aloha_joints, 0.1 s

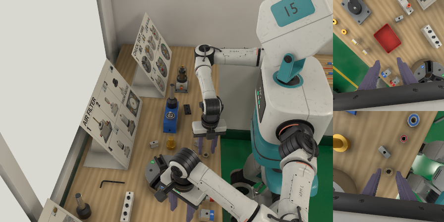R joints 86 7 -94 109 -95 87 -2, 318 38 37, 0 0 -100, -97 -24 0, 44. L joints 117 78 -101 107 -80 104 -91, 390 412 188, 0 0 -100, 86 -52 0, 50. Torso joints 361. Base. Camera 365 896 1105, 10 -71 -70, -99 -13 -1
[2.051, 1.356, -1.757, 1.860, -1.388, 1.810, -1.595, 0.39, 1.503, 0.121, -1.639, 1.894, -1.661, 1.521, -0.038, 0.34, 0.361, 0.000, 0.000, 0.000]

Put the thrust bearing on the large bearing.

[2.051, 1.355, -1.757, 1.860, -1.388, 1.810, -1.595, 0.39, 1.491, 0.117, -1.653, 1.891, -1.676, 1.510, -0.034, 0.34, 0.361, 0.000, 0.000, 0.000]
